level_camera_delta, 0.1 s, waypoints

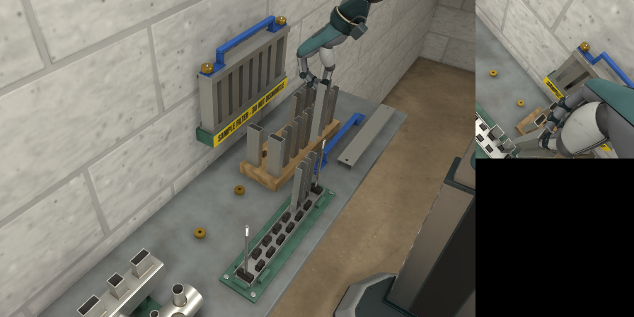R 176 478 764, 17 98 -14, -88 21 43, 0, tips 15 34 125, 21 46 119, 4 44 116. Base. Camera 844, 0 67 74, 100 0 0

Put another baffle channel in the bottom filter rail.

R500499500500500499500t501517494i499495497m501496497 B526500500
